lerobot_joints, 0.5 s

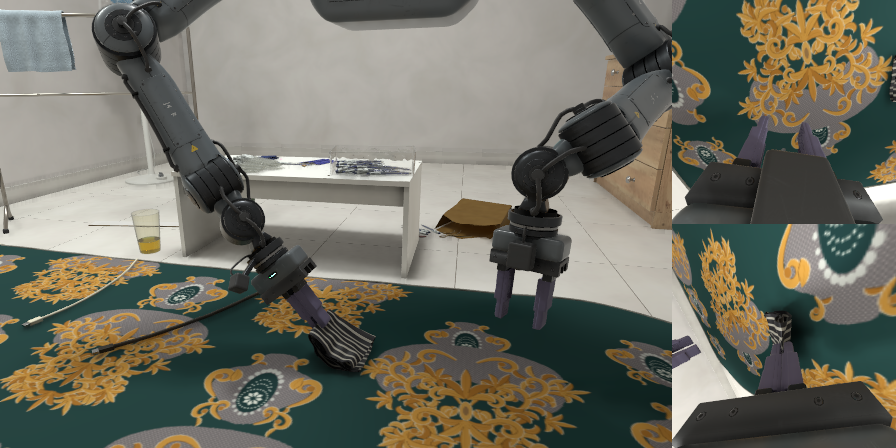R joints 53 33 -124 85 -2 1 -46, 319 -63 207, 3 64 -77, -3 -77 -64, 4. L joints 1 41 -34 103 -64 -53 78, 315 248 258, 8 -4 -100, -41 -91 0, 44. Torso joints 10. Base. Camera 977 156 584, -92 -26 -29, -27 96 -1
{"right_j1.pos": 52.8, "right_j2.pos": 32.9, "right_j3.pos": -124.4, "right_j4.pos": 84.9, "right_j5.pos": -2.0, "right_j6.pos": 1.4, "right_j7.pos": -46.3, "right_grip.pos": 4, "left_j1.pos": 1.3, "left_j2.pos": 41.5, "left_j3.pos": -33.9, "left_j4.pos": 102.6, "left_j5.pos": -63.7, "left_j6.pos": -53.1, "left_j7.pos": 78.5, "left_grip.pos": 47, "t1.pos": 9.6, "forward.pos": 0.0, "left.pos": 0.0, "turn_left.pos": 0.0}

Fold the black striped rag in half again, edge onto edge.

{"right_j1.pos": 48.5, "right_j2.pos": 36.5, "right_j3.pos": -122.8, "right_j4.pos": 78.2, "right_j5.pos": -2.1, "right_j6.pos": 7.4, "right_j7.pos": -51.8, "right_grip.pos": 6, "left_j1.pos": 1.3, "left_j2.pos": 41.5, "left_j3.pos": -33.9, "left_j4.pos": 102.7, "left_j5.pos": -64.0, "left_j6.pos": -53.1, "left_j7.pos": 78.7, "left_grip.pos": 47, "t1.pos": 8.9, "forward.pos": 0.0, "left.pos": 0.0, "turn_left.pos": 0.0}
